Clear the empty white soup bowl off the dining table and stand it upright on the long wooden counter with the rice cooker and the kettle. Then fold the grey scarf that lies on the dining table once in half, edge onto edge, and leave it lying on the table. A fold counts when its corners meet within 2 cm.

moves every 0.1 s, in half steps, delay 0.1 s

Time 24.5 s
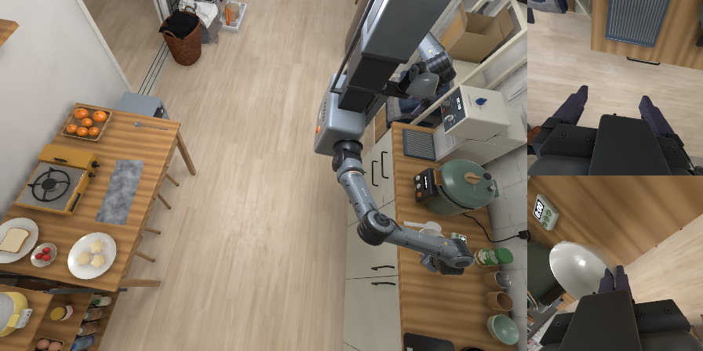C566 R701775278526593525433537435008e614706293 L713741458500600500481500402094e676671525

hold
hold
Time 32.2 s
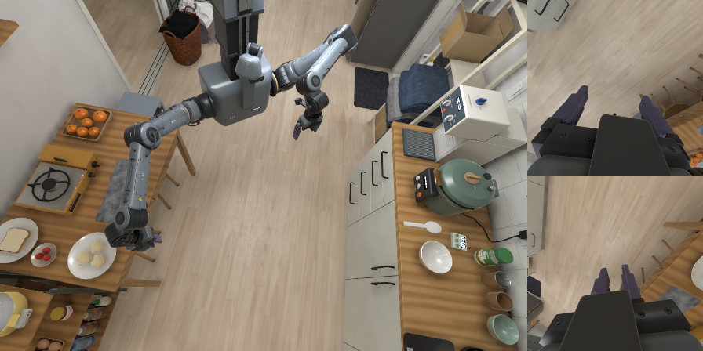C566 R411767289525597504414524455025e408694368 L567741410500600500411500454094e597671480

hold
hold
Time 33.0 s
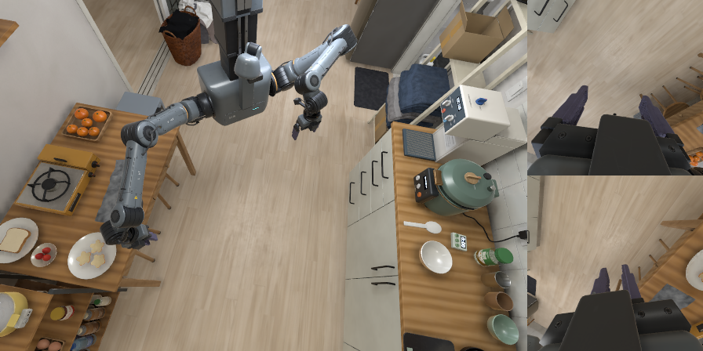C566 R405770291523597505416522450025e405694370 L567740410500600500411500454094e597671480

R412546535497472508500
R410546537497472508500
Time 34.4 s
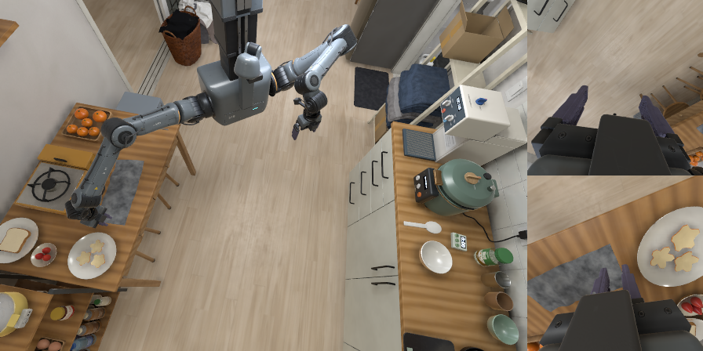C566 R335807319504600502471503404025e379708380 L567741410500600500411500454094e597671480

R461556514497482504500
R477538507497488504500
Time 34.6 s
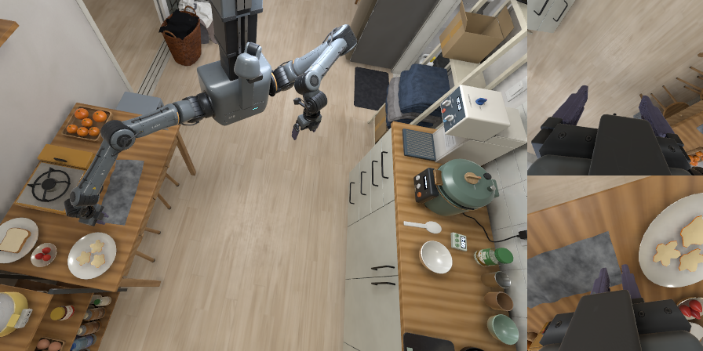C566 R328815322502600501480501402025e377714380 L567741410500600500411500454094e597671480

R490518502
hold
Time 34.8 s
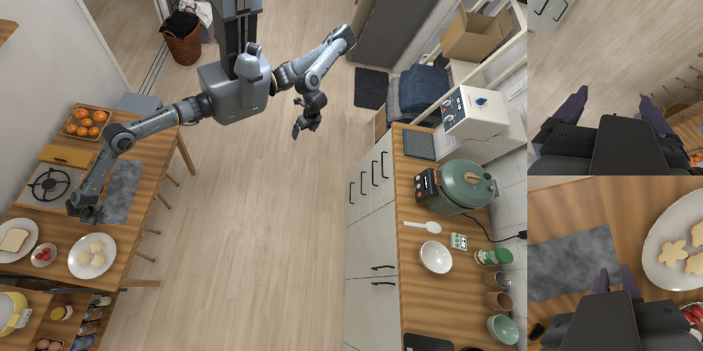C566 R325819323501600500485500401025e376717380 L567740410500600500411500454094e597671480

hold
hold
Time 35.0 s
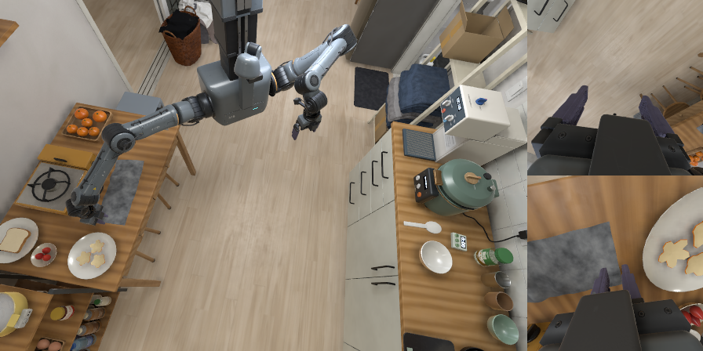C566 R325820323500600500486500401025e375717380 L567741410500600500411500454094e597671480

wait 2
R502500498
hold
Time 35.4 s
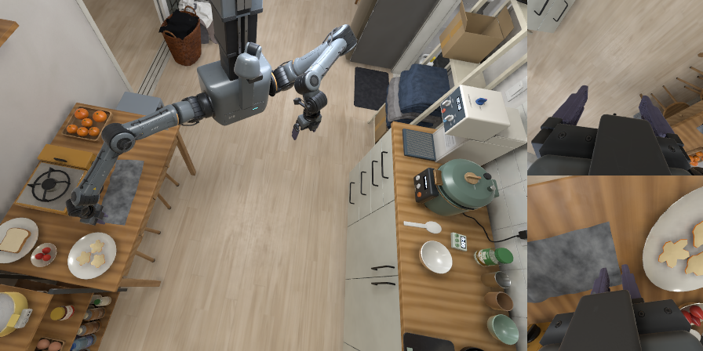C566 R325820323500600500485500401025e375717380 L567741410500600500411500454094e597671480

hold
hold
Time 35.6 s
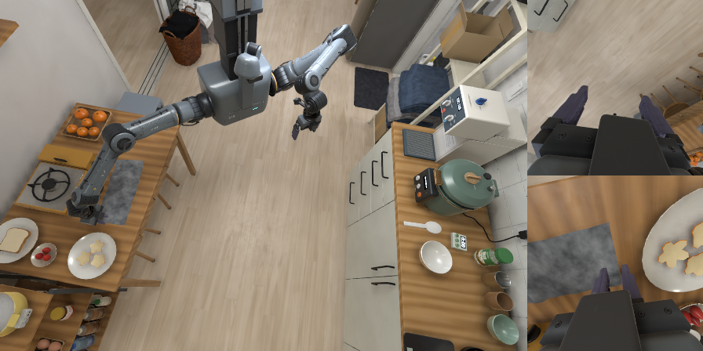C566 R325820323500600500485500401025e375717380 L567741410500600500411500454094e597671480

R500526500500498500500
R502550498500496500500
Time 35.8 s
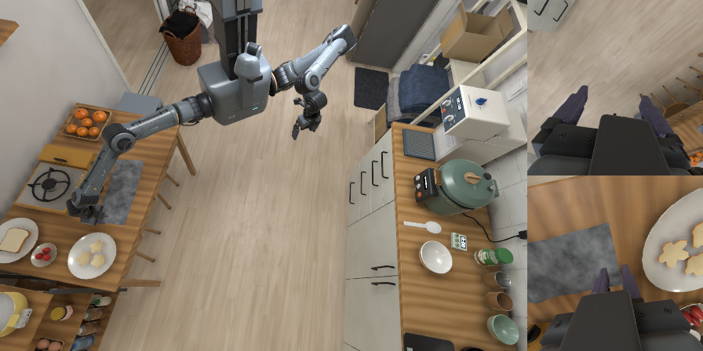C566 R325820323500600500486500401025e375717380 L567741410500600500411500454094e597671480

R504560501500496500500
R505554497500496500500
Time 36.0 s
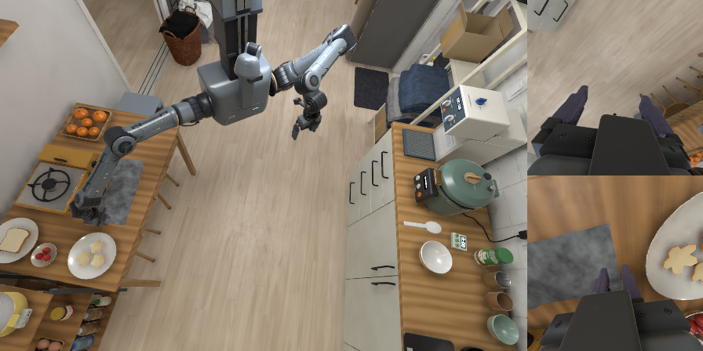C566 R326828323500600500488500401025e375723378 L567741410500600500411500454094e597671480

R502542498
R500530500
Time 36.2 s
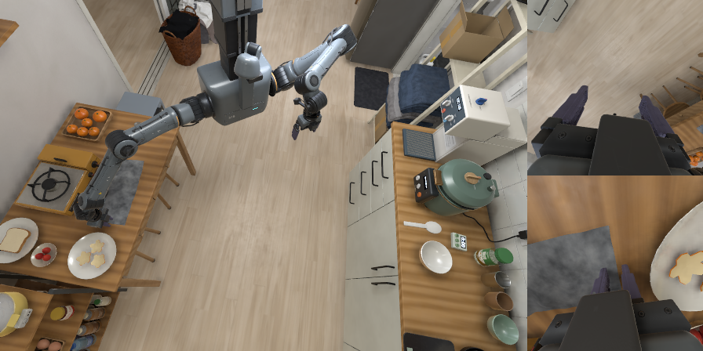C566 R326833323500600500488500401025e375726378 L567741410500600500411500454094e597671480

R498516500
hold
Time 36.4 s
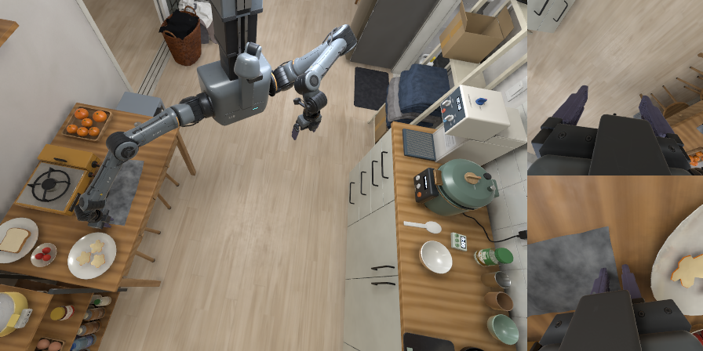C566 R326834322500600500489500401025e375728377 L566740410500600500411500454094e597671480

hold
R503508505
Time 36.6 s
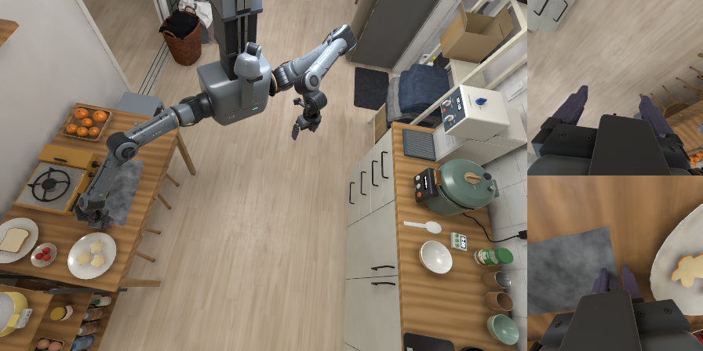C566 R326834322500600501489501401025e375728377 L567741410500600500411500454094e597671480

R503504505498498502474
hold
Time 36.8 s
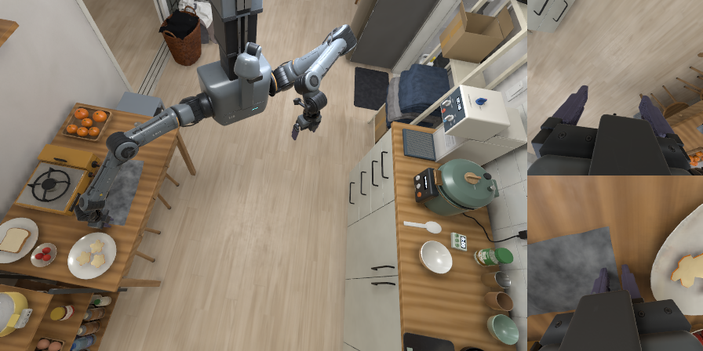C566 R326834322500600500489500401025e375728377 L567741410500600500411500454094e597671480

R501504504500500500500
hold
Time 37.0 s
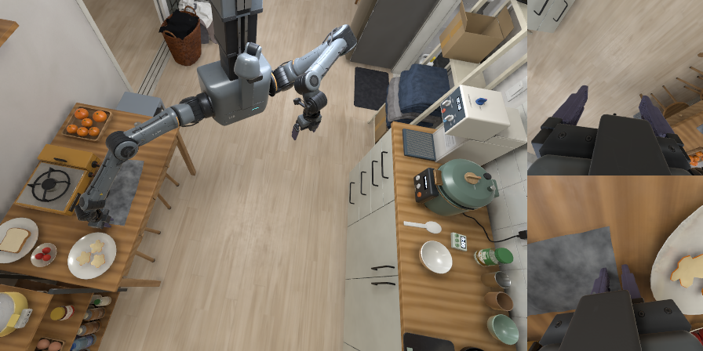C566 R326834322499600500489500401025e375727377 L567741410500600500411500454094e597671480

hold
hold
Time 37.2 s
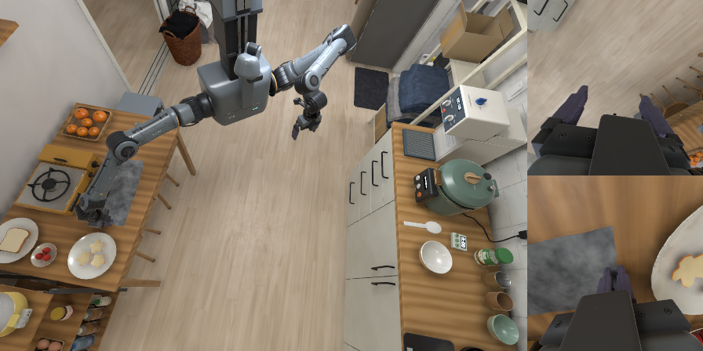C566 R326834322500600500489500401005e375727377 L567741410500600500411500454094e597671480

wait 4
R502502502
R502498502
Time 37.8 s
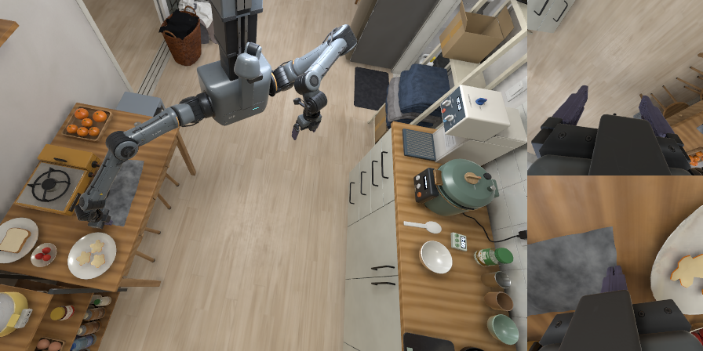C566 R326834322499600500489500401001e375727377 L567741410500600500411500454094e597671480

R502496502
R500494502
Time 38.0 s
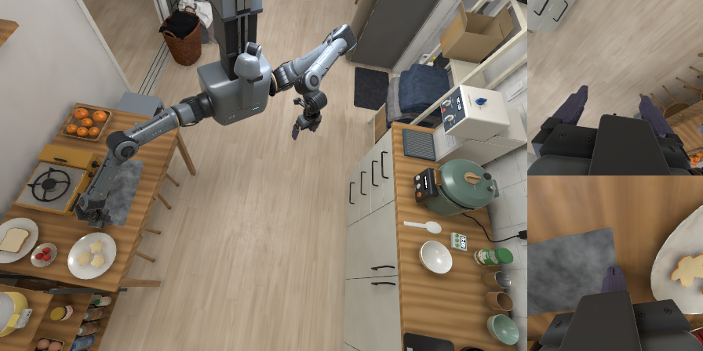C566 R326833322499600500489500401001e375727377 L567741410500600500411500454094e597671480

R500490502
R502486502
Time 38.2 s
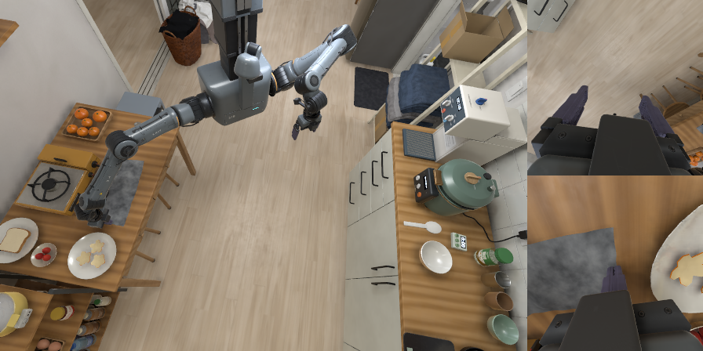C566 R326832323500600500489500401001e375726378 L567741410500600500411500454094e597671480

R502474510
R502462525498500500500
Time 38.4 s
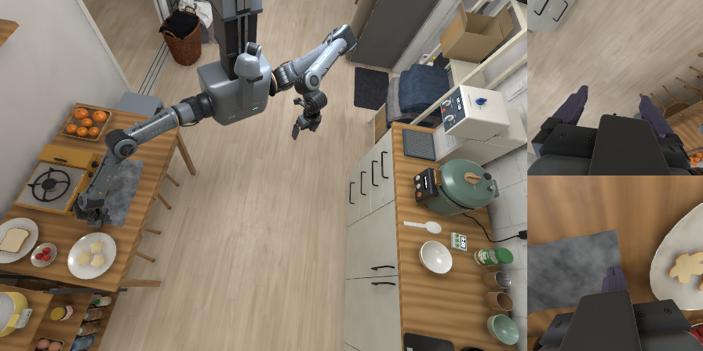C566 R326830323500600500489500401001e375725378 L567740410500600500411500454094e597671480

R503450535498498500500e496432530
R504446543498498500500e499426534
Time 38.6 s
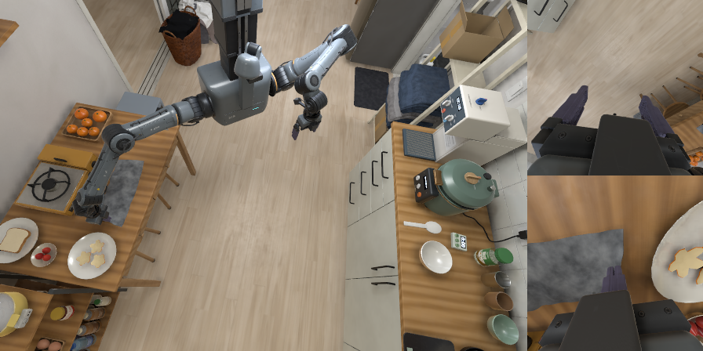C566 R326826326500600499489499401001e374719381 L567740410500600500411500454094e597671480

R504444551496498499500e499422544
R505446563494498499500
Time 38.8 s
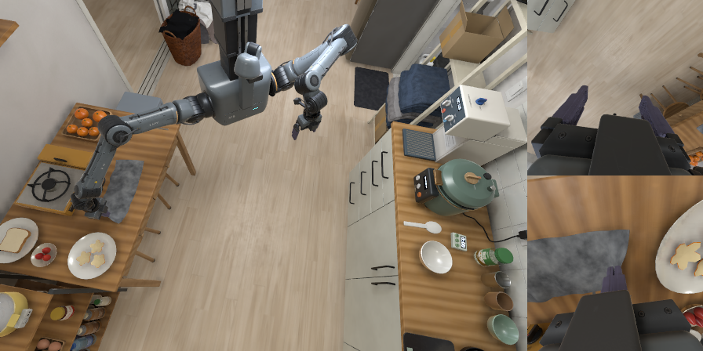C566 R327819331500600497490497401001e374711385 L567740410500600500411500454094e597671480

R505448576494498501500
R506452582494498501500
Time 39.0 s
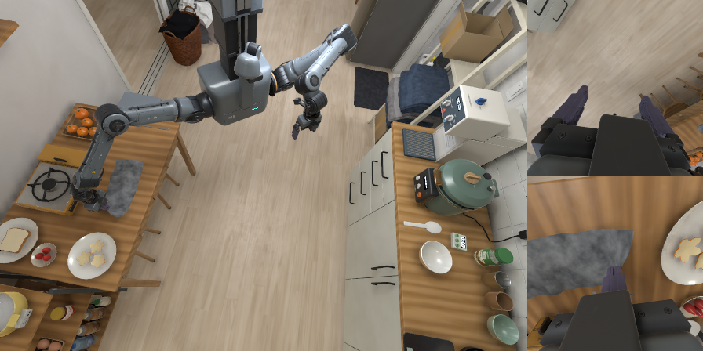C566 R327813339499600495491495401001e374702391 L567741410500600500411500454094e597671480

R507458588492498501500
R509468590490496499500
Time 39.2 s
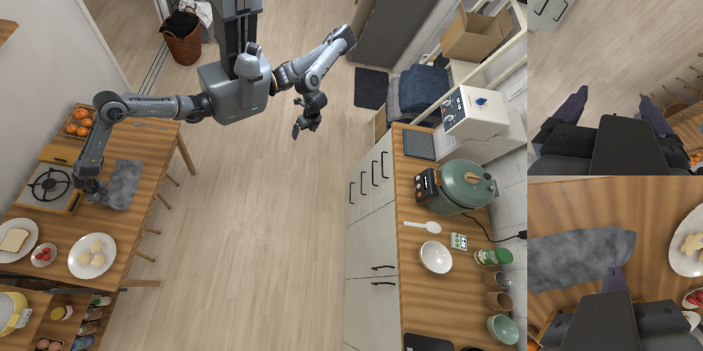C566 R328808348499600492492491401001e374693398 L567741410500600500411500454094e597671480

R510482593490496499500
R510494595490498500500
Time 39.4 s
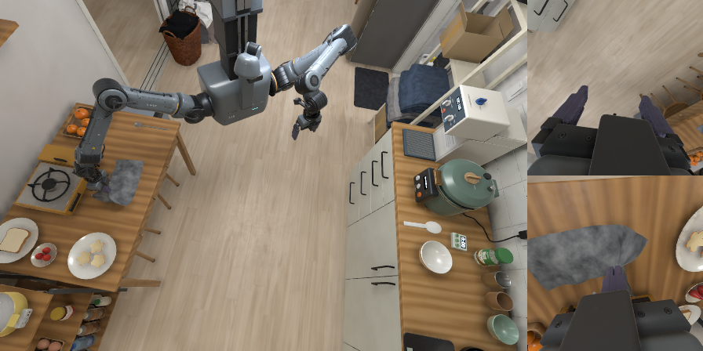C566 R329805359499599487493487401001e375686407 L567741410500600500411500454094e597671480

R508504594488496500500
R508514592488496500500
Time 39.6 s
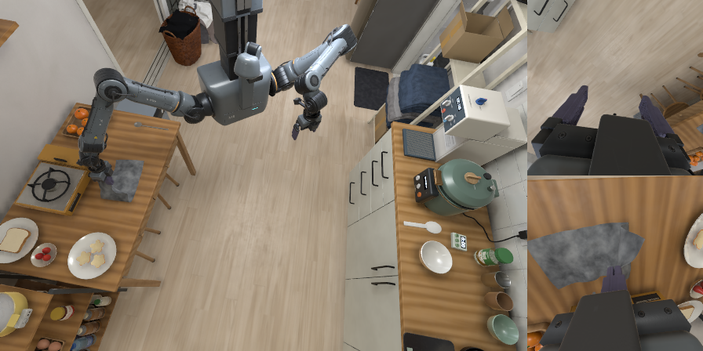C566 R330805369499599483494483402001e376682414 L567740410500600500411500454094e597671480

R507524588488498500500e495494548
R508532584488498500500
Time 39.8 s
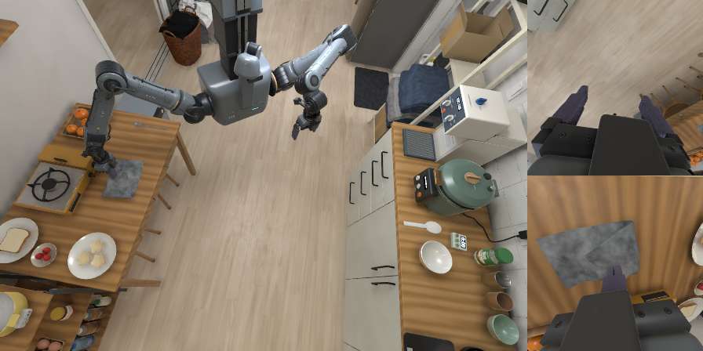C566 R331807379499598478496478403001e376680421 L567741410500600500411500454094e597671480

R508540580488496500500
R507544576488496500500
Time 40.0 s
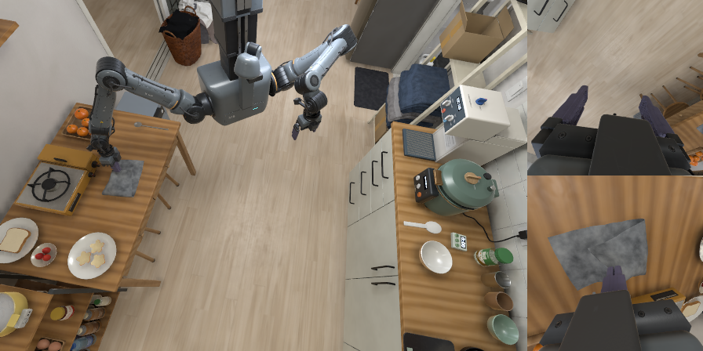C566 R332811389499596473497473404001e375680426 L567741410500600500411500454094e597671480

R506544568490498500500e476526525
R506542557492498501500e480526501
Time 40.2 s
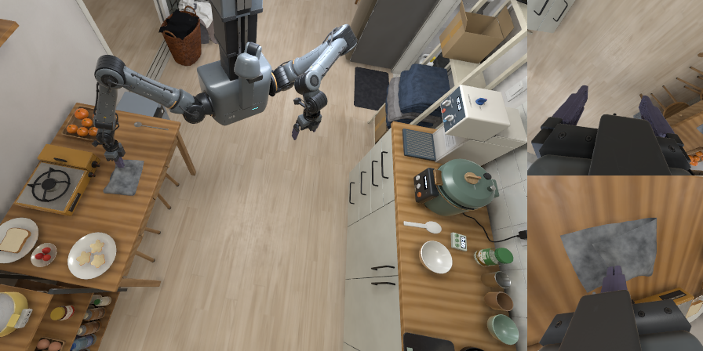C566 R333816397499595469498469405001e372683431 L567741410500600500411500454094e597671480

R505538547494498499500e480528499
R502534541496500499500e480526509
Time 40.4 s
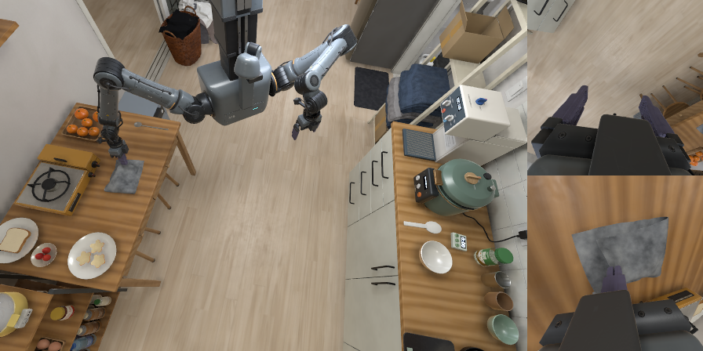C566 R333820403499594466499466406001e370686431 L567741410500600500411500454094e597671480

R503532537496500501500e480526515
R503534533496498501500
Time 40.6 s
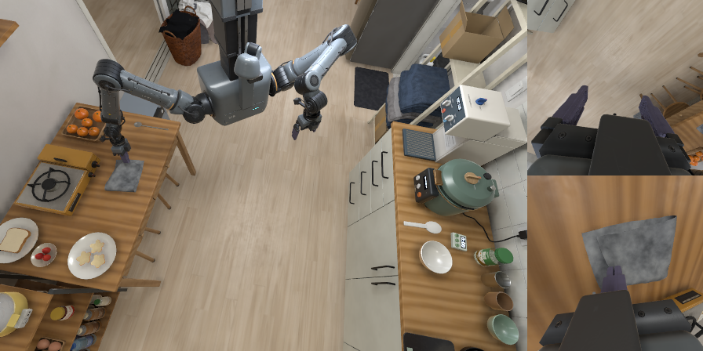C566 R334824407499594465499465406001e367689432 L567740410500600500411500454094e597671480

R504530529496498499500
R502524525
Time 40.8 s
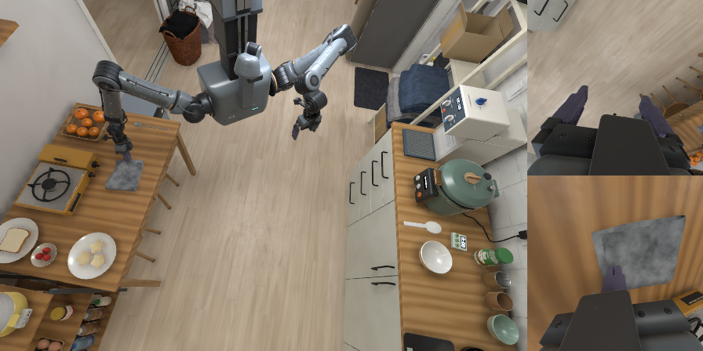C566 R334828411500593463499463407001e365692434 L567741410500600500411500454094e597671480

R500512514
hold
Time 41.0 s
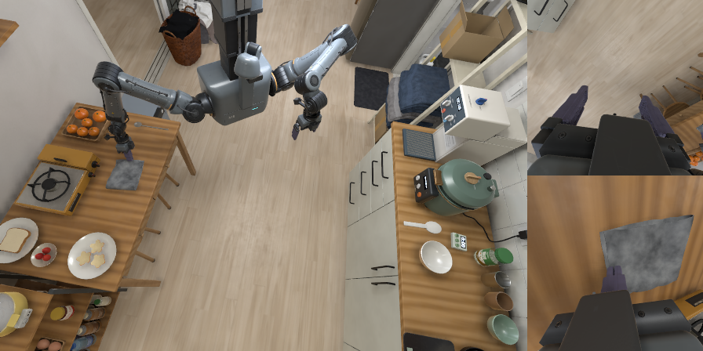C566 R334830413500593463500463407001e363695435 L567741410500600500411500454094e597671480

hold
R500500500
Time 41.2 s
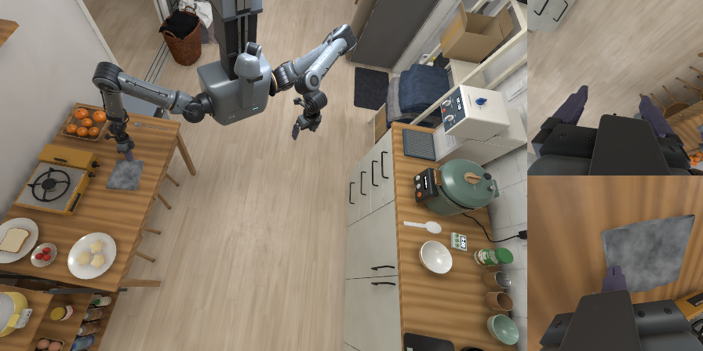C566 R334830413500593463500463407001e363695435 L567741410500600500411500454094e597671480

R500498498
R500488490
R499476480
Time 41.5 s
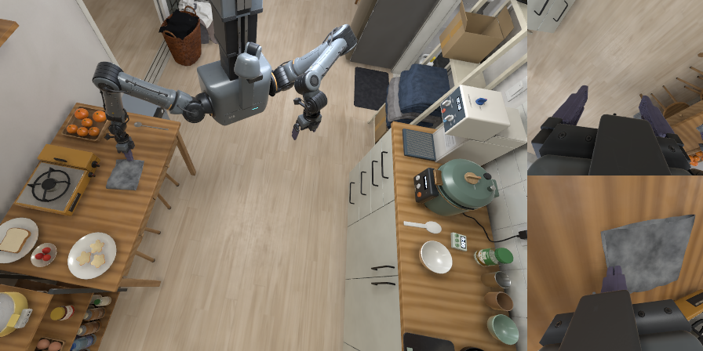C566 R334830413500593463500463407001e363695435 L567741410500600500411500454094e597671480

R498468473
R496466471
